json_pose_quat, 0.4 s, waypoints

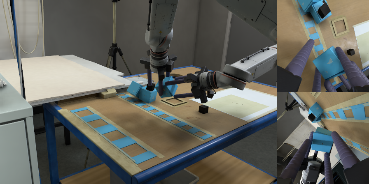R 649 44 138, 91 23 -34, -32 -12 -94, 69. L 712 64 124, 27 -33 -91, -13 -94 30, 71. Camera -26 756 435, 74 -59 -32, -61 -79 3
{"right": {"position": [0.649, 0.044, 0.138], "rotation": [0.447, -0.655, 0.489, -0.363], "gripper": 0.069}, "left": {"position": [0.712, 0.064, 0.124], "rotation": [0.162, 0.975, -0.041, 0.145], "gripper": 0.071}}

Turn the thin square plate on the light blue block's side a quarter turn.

{"right": {"position": [0.649, 0.044, 0.137], "rotation": [0.469, -0.627, 0.520, -0.340], "gripper": 0.066}, "left": {"position": [0.711, 0.064, 0.125], "rotation": [0.165, 0.975, -0.039, 0.142], "gripper": 0.055}}
